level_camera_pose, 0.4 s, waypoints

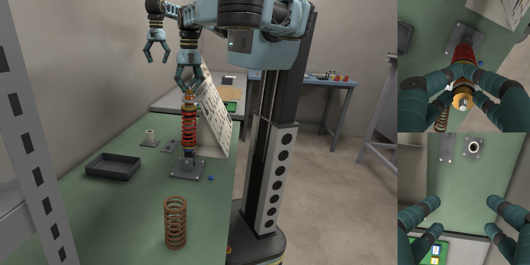R -190 113 1088, 0 100 0, -100 0 2, 50, tips 19 -33 131, 19 33 131, -19 33 131, -19 -33 131. L -32 176 796, 0 100 0, 97 0 23, 0, tips 18 4 129, 19 -6 130, -19 -18 130, -19 17 130. Base. Camera 511, 1 40 92, 100 -3 0
R453528522500600500400500502050t500500500i500500500m500500500r500500500 L492544449500600500597500523000t500500500i500500500m500500500r500500500 B500500500

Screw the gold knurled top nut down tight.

Rt500500499 L494544449500600500598500481000t500480487i500530478m500533482r500469482
